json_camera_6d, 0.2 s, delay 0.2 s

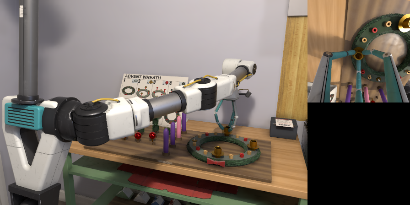R 352 122 1288, 0 97 25, -67 19 -72, 27, tips 0 -20 198, 16 10 198, -18 10 198. Base. Camera 1371, -1 -97 -25
{"arm": {"position": [0.352, 0.122, 1.288], "rotation": [0.744, 0.169, -0.646, -0.668, 0.187, -0.721], "gripper": 0.027, "thumb": [0.000, -0.020, 0.198], "index": [0.016, 0.010, 0.198], "middle": [-0.018, 0.010, 0.198]}, "base": [0.000, 0.000, 0.000]}

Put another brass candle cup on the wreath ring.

{"arm": {"position": [0.353, 0.122, 1.288], "rotation": [0.938, -0.086, 0.337, 0.347, 0.232, -0.908], "gripper": 0.025, "thumb": [0.000, -0.020, 0.198], "index": [0.015, 0.009, 0.198], "middle": [-0.017, 0.010, 0.198]}, "base": [0.000, 0.000, 0.000]}
